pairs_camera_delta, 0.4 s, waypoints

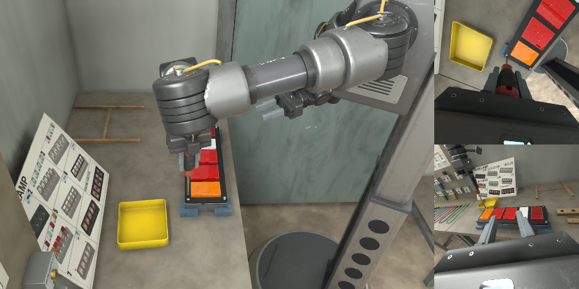R 148 -105 1294, -92 35 -17, -36 -63 69, 41. L -79 55 1089, -6 75 66, 94 -19 30, 32. Base. Camera 967, 6 -75 -66

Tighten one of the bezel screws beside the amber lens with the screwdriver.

R: position x=+0 y=+0 z=+0 rotation rx=+0.0 ry=+0.0 rz=+0.1 | L: position x=+0 y=+6 z=+5 rotation rx=+0.1 ry=-1.9 rz=-1.7 grip=-32
